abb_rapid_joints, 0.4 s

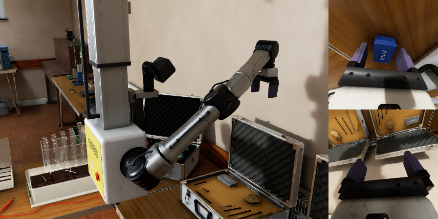R joints 134 15 -115 41 -53 115 -156, 584 -211 660, 0 0 -100, 0 100 0, 94. L joints 75 90 -125 133 51 -56 15, 227 408 34, 0 0 -100, 65 76 0, 72. Torso joints 271. Camera -357 -1268 1014, 40 87 -30, 91 -42 -1
T_ROB_R: MoveAbsJ [134.4,15.3,-114.6,40.6,-53.5,115.3,-155.8], vmax, fine, tool0;
T_ROB_R: g_MoveTo 94.0;
T_ROB_L: MoveAbsJ [75.4,89.8,-125.1,133.3,51.1,-56.3,15.4], vmax, fine, tool0;
T_ROB_L: g_MoveTo 72.1;
Set_torso [270.6];

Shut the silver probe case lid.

T_ROB_R: MoveAbsJ [134.4,15.3,-114.6,40.5,-53.5,115.3,-155.8], vmax, fine, tool0;
T_ROB_L: MoveAbsJ [79.8,96.0,-116.6,138.9,61.3,-65.9,8.7], vmax, fine, tool0;
